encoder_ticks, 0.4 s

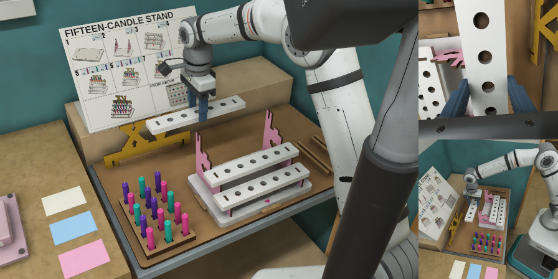R joints -30 28 87 0 65 -84, 558 289 1015, 0 1 -100, 92 40 1, 50. Torso joints 455. Base. Camera -337 339 1609, 79 -7 -61, -8 -100 1
1706,2369,3033,2051,2785,1095,50,455,0,0,2048

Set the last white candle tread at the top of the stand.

1782,2262,3179,2049,2749,1020,40,455,0,0,2048
